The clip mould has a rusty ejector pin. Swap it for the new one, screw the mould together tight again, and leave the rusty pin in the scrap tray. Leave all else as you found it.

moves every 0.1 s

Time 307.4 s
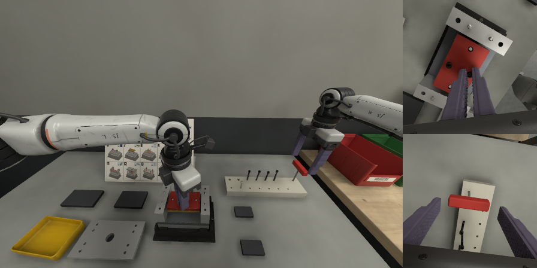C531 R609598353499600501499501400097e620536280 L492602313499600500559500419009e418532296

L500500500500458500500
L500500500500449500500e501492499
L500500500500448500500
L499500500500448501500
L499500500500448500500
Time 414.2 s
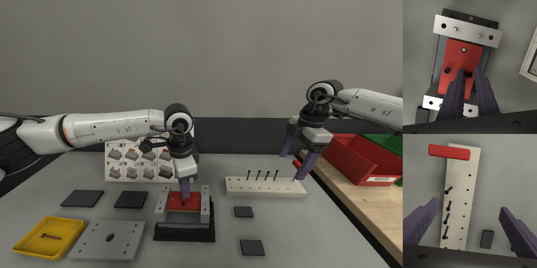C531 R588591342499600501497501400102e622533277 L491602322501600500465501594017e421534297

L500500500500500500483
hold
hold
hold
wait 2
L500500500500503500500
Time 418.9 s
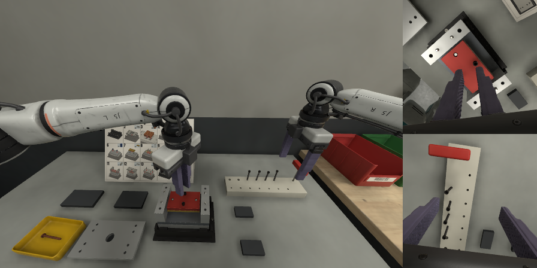C531 R588591342499600501497501400102e623533277 L491592319500600499554501584022e420528296

L500498497500453500500
L500498498500453500500
L500499498500453500500
L500499497500453500500
L500499497500453500500e499490497
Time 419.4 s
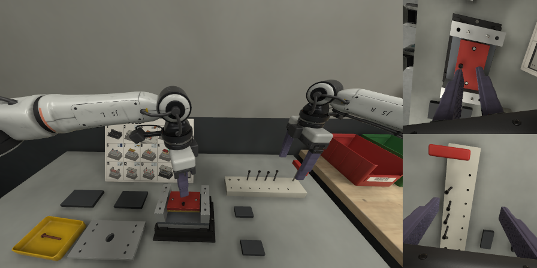C531 R588591342499600501497501400102e622533277 L491591317501600500468501595022e420525295

L500499497500453499500
L500499497500453500500
L500499497500453500500
L500499497500452500500
L500499497500452500500
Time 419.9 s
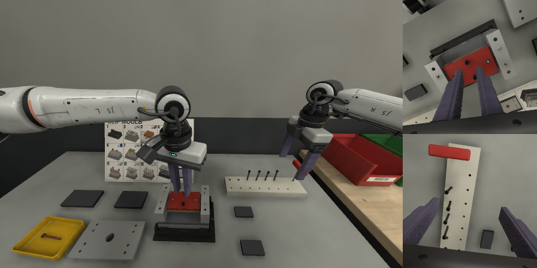C531 R588591342499600501497501400102e622533277 L492590314501600501403501524022e420521294

L500499497500453500500e500489496
L500499497500453500500
L500499497500453500500
L500500497500453500500
L500501498500453500500
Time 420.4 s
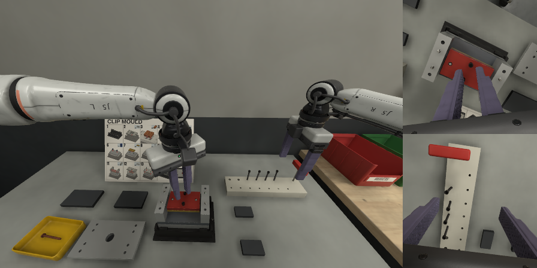C531 R588591342499600501497501400102e622533277 L493590313500600501421501438022e420515292

L500500499500453500500
L500501498500455500500
L500508497500464500500e502493498
L499517496500475500500e502498500
L500519498500487500500
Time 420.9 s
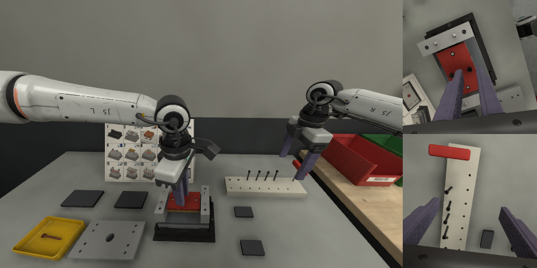C531 R588591342499600501497501400102e622533277 L493595312499600501476501403022e421512291

L501518500
L500511500
hold
L500500500
hold
L500501500500499500500
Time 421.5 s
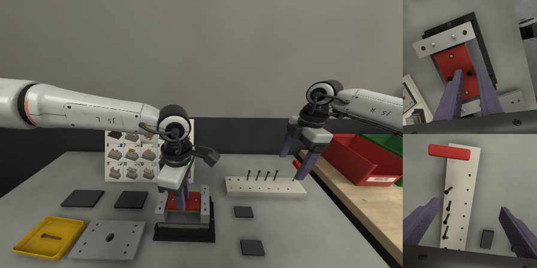C531 R588591342499600501497501400102e622533277 L493599312499600501477501403022e422514292

L500504501500495500500
L500508501500492500500
L500506500
L500502500500498500500
L500500500
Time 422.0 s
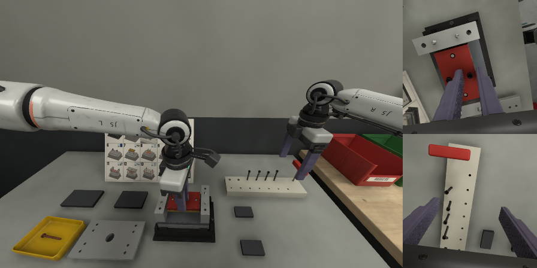C531 R588591342499600501497501400102e622533277 L493601313499600501485501401022e422514292

L500500500500500500478
hold
hold
hold
hold
hold
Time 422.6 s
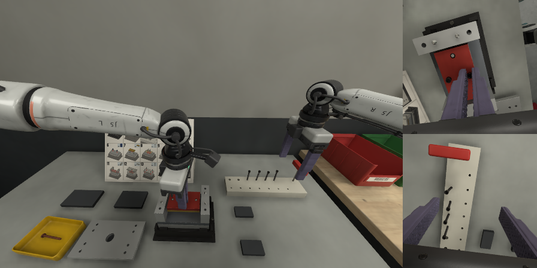C531 R588591342499600501497501400102e622533277 L493601313499600501485501401008e422514292

L500500500500504500500
L500500500500523500500
L500500500500542500500
L500500500500551500500
L500500500500553500500
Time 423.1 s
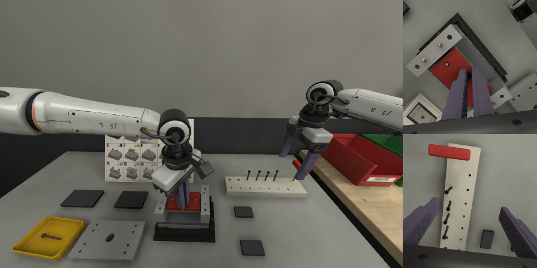C531 R588591342499600501497501400102e622533277 L493601312500600501437501423008e421518293

L500500500500553500500
L500500500500553500500
L500499500500553500500e499505501
L500499500500553500500
L500499500500553500500
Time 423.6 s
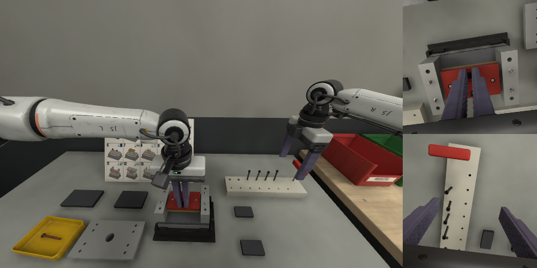C531 R588591342499600501497501400102e622533277 L492601312501600501401501513008e420522294

L500500500500553500500
L500500500500553500500
L500500500500554500500
L500500500500554500500e500504501
L500500500500553500500
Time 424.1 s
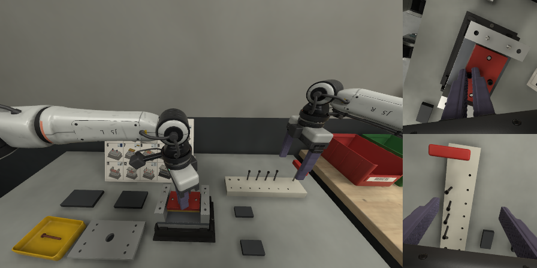C531 R588591342499600501497501400102e622533277 L491601312501600500460501592008e419526295

L500500500500553500500
L500500500500553500500
L500500500500553500500
L500500500500553501500
L500500500500553501500e501502501
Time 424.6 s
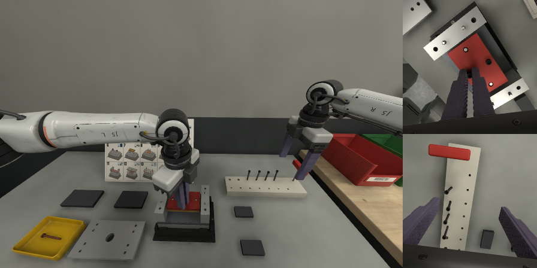C531 R588591342499600501497501400102e622533277 L491601313501600499548501588008e419530296

L500500500500553500500
L500500500500553500500
L500500500500553500500
L500500500500554500500
L500500500500554500500
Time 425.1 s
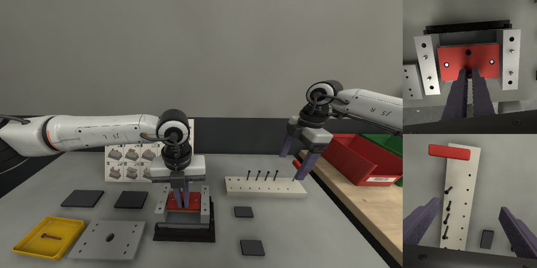C531 R588591342499600501497501400102e622533277 L492602314499600499600500495008e418533296

L500500500500553500500e500501500
L500500500500553500500
L500500500500553500500
L500500500500549500514
L500500500501530500508
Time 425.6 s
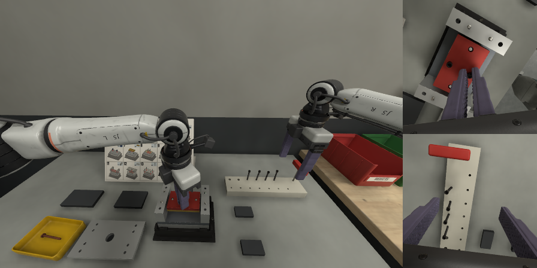C531 R588591342499600501497501400102e622533277 L493601313499600500550500413008e418535296

L500500500501511500500
hold
hold
hold
hold
hold
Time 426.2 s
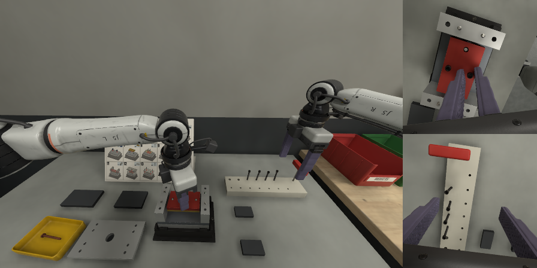C531 R588591342499600501497501400102e622533277 L493601313499600501541501409016e418535296

L501500500500477500500
L501500500500454500500
L500500500500447500500e502494500
L500500500499447500500
L500500500499447500500
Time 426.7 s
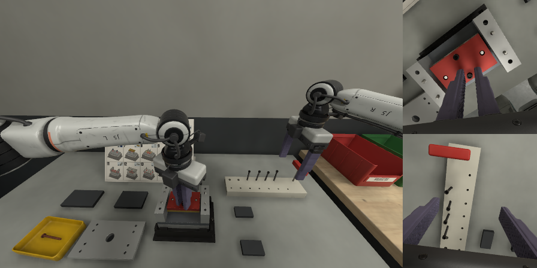C531 R588591342499600501497501400102e622533277 L492602314499600500592501462016e418534296

L500500499500447500500
L500499499500447500500e501493499
L500500500500447500500
L500500501500447500500
L500500500500447500500
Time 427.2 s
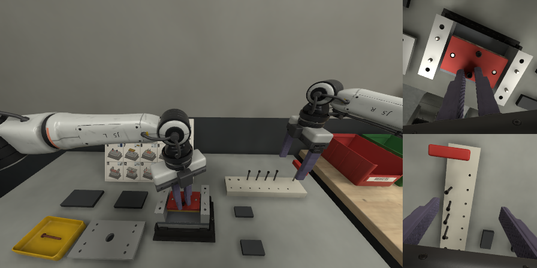C531 R588591342499600501497501400102e622533277 L491601313500600499581501558016e419531296

L500500500500446500500e500493499
L500500500500446500500
L500500500500447500500
L500500500500447499500
L500499501500447499500e500492498
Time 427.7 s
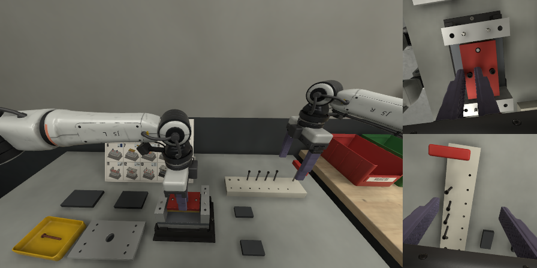C531 R588591342499600501497501400102e622533277 L491602312501600499492501600016e419528295

L499500500500447500500
L499500500500447501500
L500500500500447500500
L500500500500447500500
L499500500500447500500
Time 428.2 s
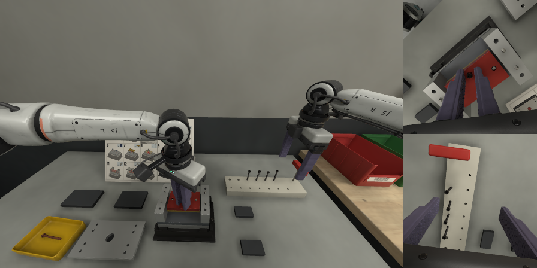C531 R588591342499600501497501400102e622533277 L491602312501600500411501546016e419525295

L500500500500446500500e502491498
L500500500500446500500
L500499500500447500500
L500499500500447500500
L500500500500447501500e504489498
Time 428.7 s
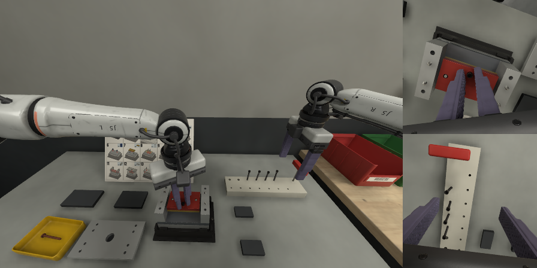C531 R588591342499600501497501400102e623533277 L492601312501600501415501448016e420520294

L501500500500447500500
L501500500500447500500
L500500500500451500500
L500500500500469500500
hold
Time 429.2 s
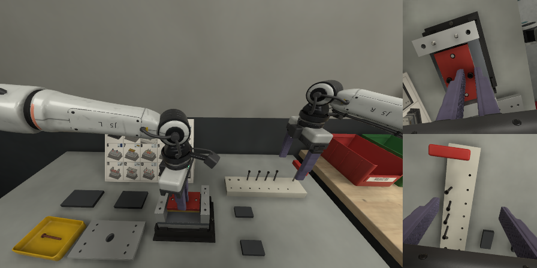C531 R588591342499600501497501400102e622533277 L493602313499600501485501401016e422516292

hold
L500500500500500500483
hold
hold
hold
hold
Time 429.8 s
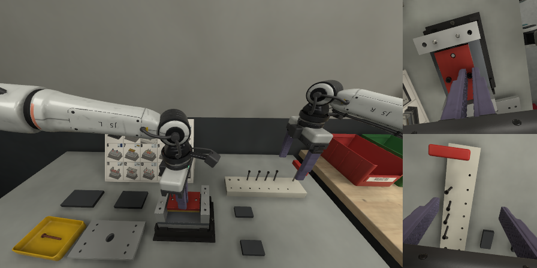C531 R588591342499600501497501400102e622533277 L493602313499600501486501401009e422516293

hold
L500500500500504500500
L500500500500523500500
L500500500500543500500
L500500500500551500500
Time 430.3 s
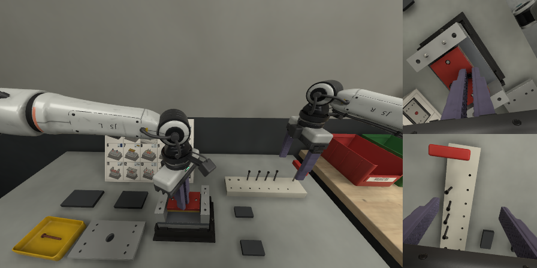C531 R588591342499600501497501400102e622533277 L493602312500600501445501416009e421518293

L500500500500553500500e498508502
L499500500500553500500
L499501500500553500500
L500501500500553500500
L500501501500553500500e499505501
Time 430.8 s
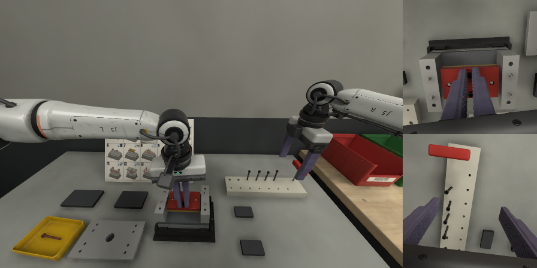C531 R588591342499600501497501400102e622533277 L492601312501600501400501493009e420523294

L500501500500553500500
L500500500500553500500
L500500500500553500500
L500500500500553500500
L500500500500553500500
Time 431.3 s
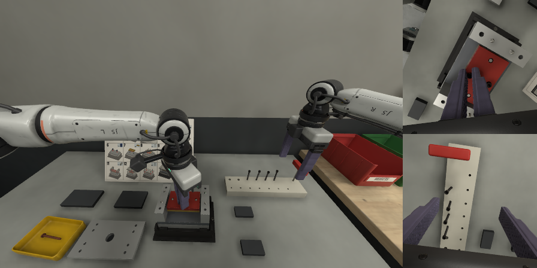C531 R588591342499600501497501400102e622533277 L491601312501600500441501581009e419526295

L501501500500553500500
L501501500500553500500e500504501
L501501500500553500500
L501501500500553500500
L501501500500554500500
